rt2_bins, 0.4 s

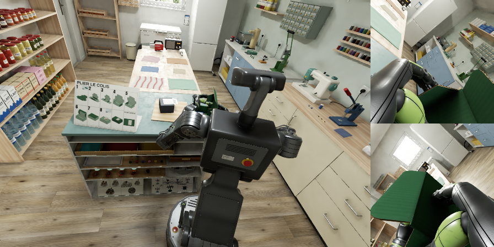R 474 101 1035, 29 96 0, 96 -29 0, 96, tips 15 -11 123, 21 106 124, 4 107 126, -13 107 122, -28 104 102. L 600 154 1034, 52 -86 0, -86 -52 0, 80, tips 14 24 116, 22 -70 126, 4 -71 125, -17 -142 101, -37 -122 87. Base. Camera -583 192 1701, 77 7 -63, 19 -97 12

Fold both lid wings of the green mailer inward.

0 128 128 128 128 128 128 0 128 128 128 129 128 128 128 128 128 128 128 128 128 128 128 128 128 128 128 128 128 39 128 128 128 127 127 127 128 128 128 128 128 128 128 128 128 128 128 128
